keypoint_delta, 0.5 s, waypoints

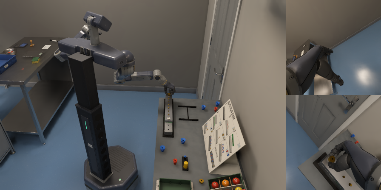R 200 1090 1614, 0 100 0, 97 0 25, 19, tips 15 29 125, 25 62 126, 6 63 126, -10 40 66, -21 40 59. L -471 839 2038, 0 100 0, 0 0 -100, 96, tips 15 12 123, 21 -106 124, 4 -106 125, -13 -107 122, -28 -104 102. Base. Camera 2023, -1 56 83, 100 2 0

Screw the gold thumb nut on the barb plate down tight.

R501501499515500511482501491t503527489i497486494m499488494r500500495l501500497 L500500500 B500500500
